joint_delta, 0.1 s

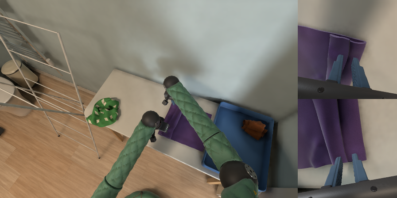R joints 49 7 -67 65 39 -95 52, 827 62 49, 0 -20 -98, -1 98 -20, 22. L joints 1 -4 -11 108 7 -94 11, 642 73 51, 21 -22 -95, 4 97 -22, 19. Torso joints 932. Base. Camera 368 -44 953, 41 27 -87, 43 -90 -8

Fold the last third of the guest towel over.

R504506491502501498503500 L497497500499509509496500 T501 B500500500
